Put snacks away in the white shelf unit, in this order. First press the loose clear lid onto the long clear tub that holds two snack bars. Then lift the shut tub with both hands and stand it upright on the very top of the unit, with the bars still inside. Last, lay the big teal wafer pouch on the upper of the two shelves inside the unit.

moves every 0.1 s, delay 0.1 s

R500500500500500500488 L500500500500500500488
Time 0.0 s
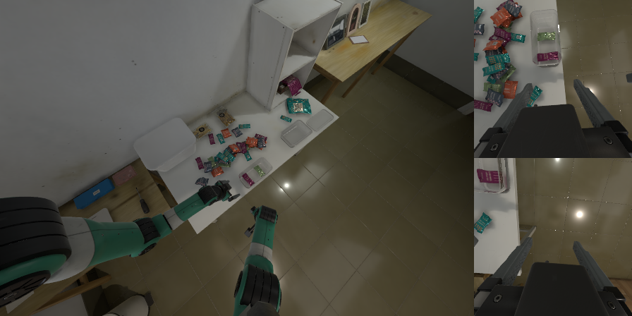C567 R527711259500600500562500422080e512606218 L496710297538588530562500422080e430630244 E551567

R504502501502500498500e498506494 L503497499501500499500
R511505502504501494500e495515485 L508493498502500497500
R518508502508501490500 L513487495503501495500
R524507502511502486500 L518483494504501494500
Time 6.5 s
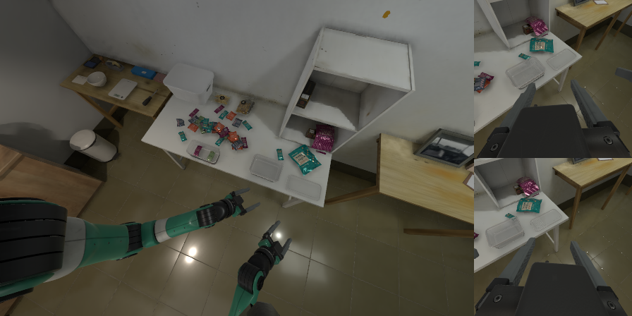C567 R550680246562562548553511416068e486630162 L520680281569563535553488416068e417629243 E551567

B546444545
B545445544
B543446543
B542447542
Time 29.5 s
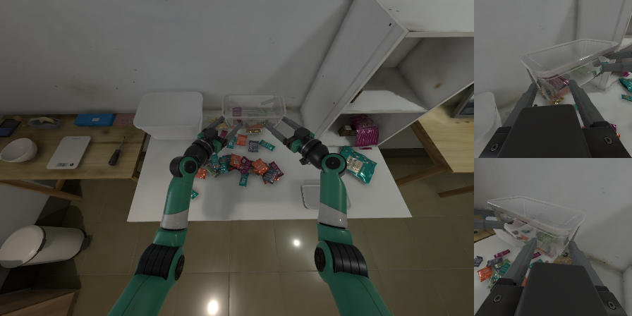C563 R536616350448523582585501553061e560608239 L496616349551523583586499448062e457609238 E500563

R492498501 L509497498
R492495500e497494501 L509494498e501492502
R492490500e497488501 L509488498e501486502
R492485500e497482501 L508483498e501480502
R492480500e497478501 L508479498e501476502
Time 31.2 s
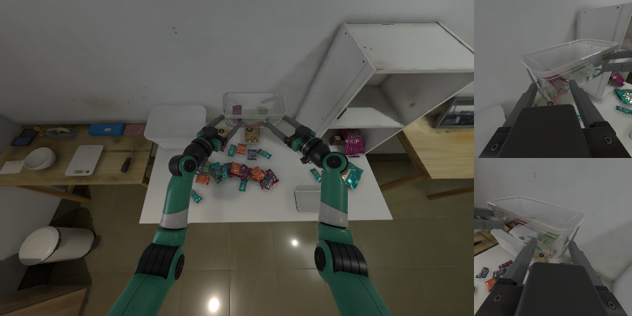C563 R536614350448523582585501553061e560608239 L496614349551523583586500448062e457609238 E500563

R492474500e497473501 L508473498e501472502
R492475500e497473501 L508474498e501472502
R492475500e497473501 L508474498e501472502
R492474500e497473501 L508473498e501472502
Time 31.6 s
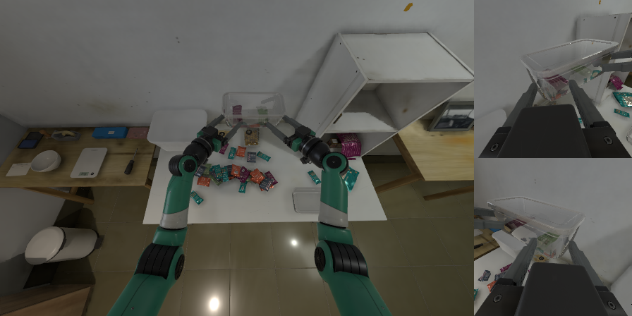C563 R536614350448523582585501553061e560608239 L496614349551523583586499448062e457609238 E500563

R492475500e497473501 L508474498e501472502
R492474500e497473501 L509473498e501472502
R492476500e497473501 L509475498e501472502
R492475500e497473501 L509474498e501472502
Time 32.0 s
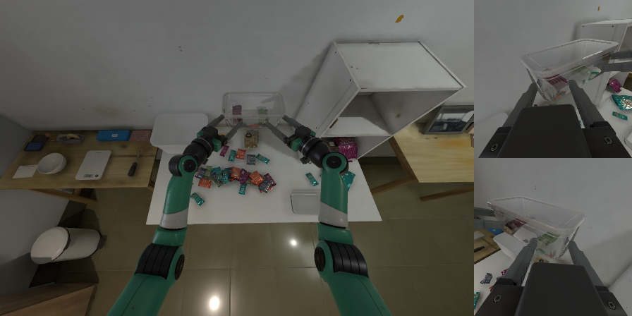C563 R536614350448523582585501553061e560608239 L496614349551523583586499448062e457609238 E500563

R492476500e497473501 L508474498e501472502
R492474500e497473501 L508473498e501472502
R492475500e497473501 L508473498e501472502
R492475500e497473501 L508473498e501472502
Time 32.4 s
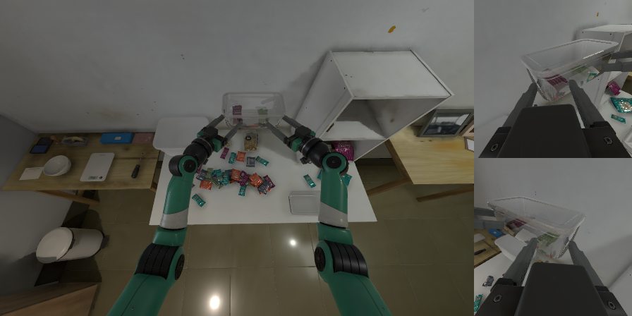C563 R536614350448523582585501553061e560608239 L496614349551523583586500448062e457609238 E500563

R492474500e497473501 L508473498e501472502
R492474500e497473501 L508473498e501472502
R492475500e497473501 L509474498e501472502
R492476501e497473501 L509475498e501472502
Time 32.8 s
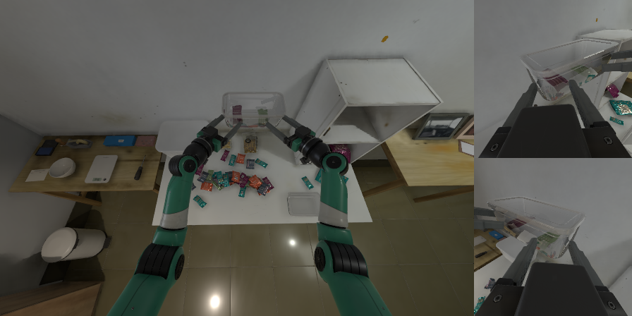C563 R536614350448523582585501553061e560608239 L496614349551523583586500448062e457609238 E500563

R492479501e497473501 L509478498e501473501
R492483500e497476501 L508482498e501475501
R492488500e497482500 L508487498e501481501
R492494500e497490500 L508492498e501488502
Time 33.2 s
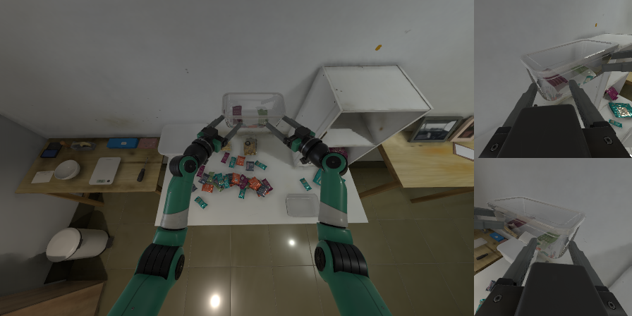C563 R536615350448523582585501553061e560608239 L496615349550522583586499448062e457609238 E500563

hold
hold
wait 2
R492500500 B500499500
B500497500
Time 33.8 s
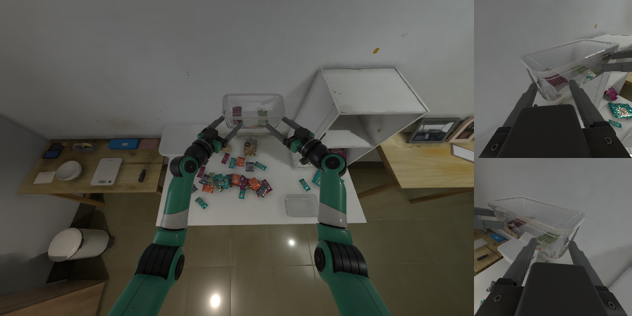C563 R536616350448523582585501553061e560608239 L496616349550523583586500448062e457609238 E500563

B500496500
B500496500
B500495500
B500494500
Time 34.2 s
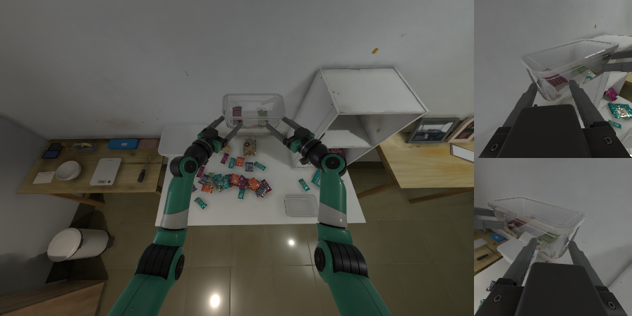C563 R536616350448523582585501553061e560608239 L496615349550523583586500448062e457609238 E500563

B500493500
B500492500
B500491500
B500491500
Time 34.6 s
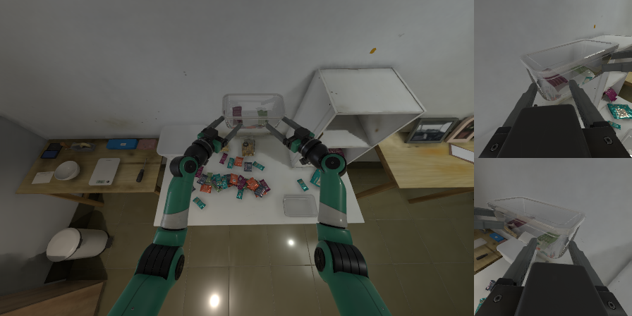C563 R536616350448523582585501553061e560608239 L496615349550523583586500448062e457609238 E500563

B500490500
B500490500
B500489500
B500489500
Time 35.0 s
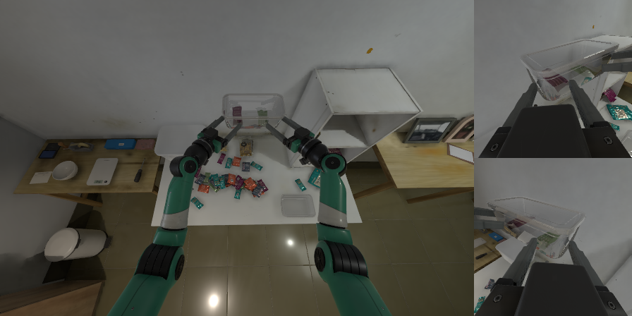C563 R536616350448523582585501553061e560608239 L496615349551523583586499448062e457609238 E500563

B500489500
B500489500
B500489500
B500489500
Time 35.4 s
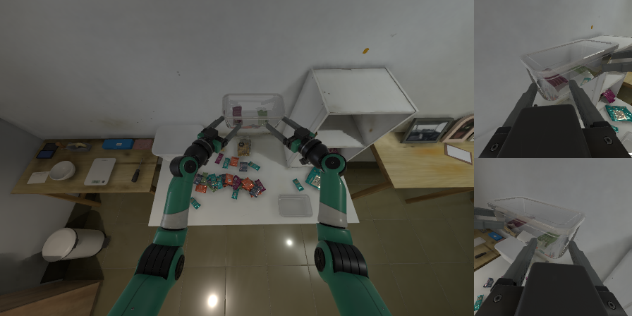C563 R536616350448523582585501553061e560608239 L496615349550523583586500448062e457609238 E500563

B500489500
B500489500
B500489500
B500490500
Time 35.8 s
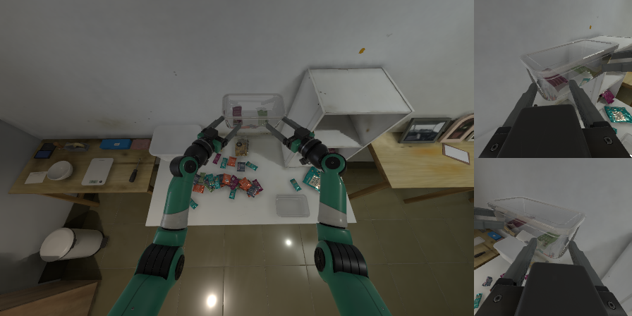C563 R536616350448523582585501553061e560608239 L496615349550523583586499448062e457609238 E500563

B500491500
B500492500
B500492500
B500493500
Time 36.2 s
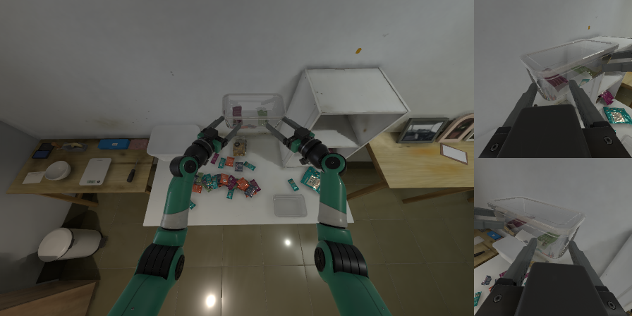C563 R536616350448523582585501553061e560608239 L496615349550523583586499448062e457609238 E500563

B500494500
B500495501
B500496501
B500497500
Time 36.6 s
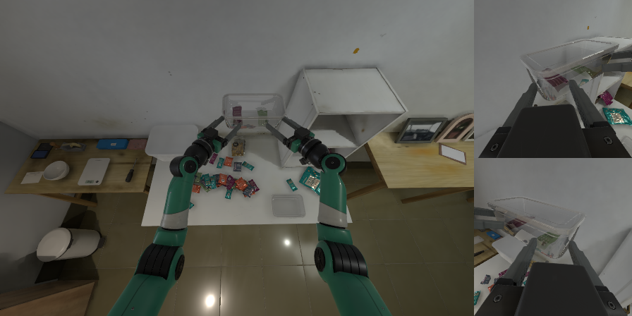C563 R536616350448523582585501553061e560608239 L496615349550523583586499448062e457609238 E500563

B500498499
hold
B500496500
B500488501
